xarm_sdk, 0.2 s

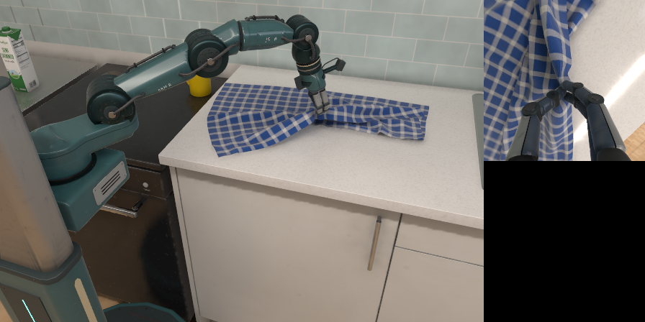R 501 -478 141, 19 -21 -96, -79 -62 -2, 0, tips 0 -4 122, 10 3 123, -10 4 122. Camera -503 -665 699, 75 31 -58, 36 -93 -4
arm.set_servo_cartesian([500.9, -478.1, 140.5, -179.1, -16.4, -52.0])
arm.set_gripper_position(0)
arm.move_thumb(0.0, -4.4, 121.8)
arm.move_index(9.7, 3.2, 123.5)
arm.move_middle(-9.7, 4.1, 122.2)

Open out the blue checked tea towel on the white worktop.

arm.set_servo_cartesian([501.5, -476.8, 143.4, -178.6, -16.2, -52.2])
arm.move_thumb(0.0, 10.2, 114.1)
arm.move_index(9.7, -9.1, 117.2)
arm.move_middle(-9.7, -5.1, 118.0)
